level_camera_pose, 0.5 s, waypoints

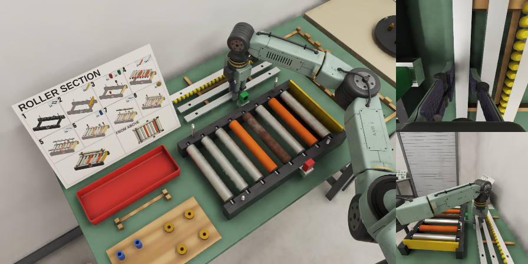R 116 933 783, 0 100 0, -55 0 83, 24. Base. Camera 1815, -1 84 55, 100 2 0
R529733446500600500445500583024 B500500500

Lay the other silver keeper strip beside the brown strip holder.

R529734446500600500445500583040
